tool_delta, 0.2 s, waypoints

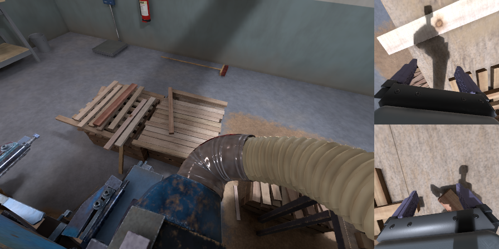R 912 549 -534, 31 95 -11, -37 1 -93, 94. L 1380 500 -99, 0 100 -5, -77 -3 -64, 94. Base. Camera 1531, 4 77 64, 100 -5 0

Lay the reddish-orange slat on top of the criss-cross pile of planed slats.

R421603473504517491500 L500500499 B500500500
